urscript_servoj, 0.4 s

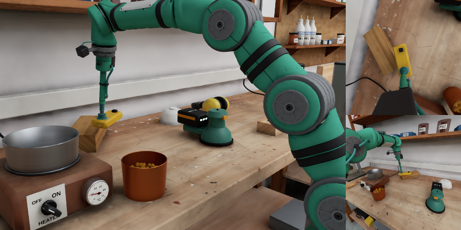R joints 82 30 5 58 -31 91 44, 133 -685 1016, -4 -20 -98, -47 87 -16, 0. Torso joints 431. Camera 648 138 1276, -69 -68 -25, -70 71 1
servoj([1.4344, 0.5250, 0.0870, 1.0068, -0.5358, 1.5834, 0.7603])
rq_move(255)
set_torso([0.431])

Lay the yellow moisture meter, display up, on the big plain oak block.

servoj([1.4527, 0.7246, 0.0034, 0.7927, -0.5280, 1.6852, 0.4495])
